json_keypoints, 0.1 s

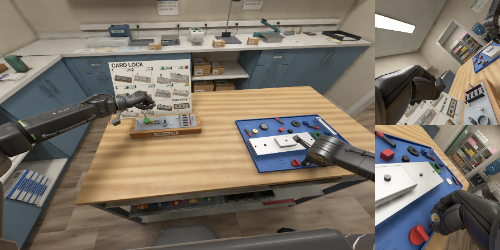R 342 -538 25, 0 1 -100, 27 -96 -1, 15, tips 13 25 105, 20 52 106, 5 54 105, -8 34 49, -18 34 44. L 596 106 171, 29 -62 -73, -24 69 -68, 0, tips 29 -54 85, 17 -35 54, 4 -34 54, -8 -32 49, -19 -32 46. Base. Head -5 48. Camera 132 -8 549, 67 -6 -74, -9 -100 0
{"right": {"points": [342.7, -538.5, 144.7, 337.7, -521.0, 24.8, 347.1, -554.7, 24.6], "thumb": [12.5, 25.3, 104.8], "index": [20.4, 52.2, 105.6], "middle": [5.2, 53.7, 105.3], "ring": [-8.0, 33.8, 48.6], "little": [-17.9, 34.1, 43.6]}, "left": {"points": [561.3, 180.0, 258.5, 593.9, 112.8, 164.0, 598.7, 99.0, 177.6], "thumb": [29.4, -54.5, 85.5], "index": [16.8, -34.7, 53.6], "middle": [4.4, -34.0, 53.7], "ring": [-8.2, -31.8, 49.2], "little": [-18.7, -31.7, 46.0]}, "base": [0.0, 0.0, 0.000], "head": [-0.086, 0.838]}

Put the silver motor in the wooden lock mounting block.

{"right": {"points": [342.8, -538.0, 148.7, 339.8, -527.5, 28.8, 345.3, -547.3, 28.7], "thumb": [13.5, 38.6, 100.3], "index": [19.0, 44.8, 103.5], "middle": [5.0, 46.9, 102.6], "ring": [-8.1, 34.6, 48.0], "little": [-17.6, 34.0, 43.6]}, "left": {"points": [561.4, 180.1, 258.3, 594.0, 112.8, 163.9, 598.8, 99.0, 177.5], "thumb": [29.0, -55.2, 85.4], "index": [16.9, -34.7, 53.4], "middle": [4.4, -34.0, 53.6], "ring": [-8.4, -32.0, 49.7], "little": [-18.3, -31.2, 45.9]}}
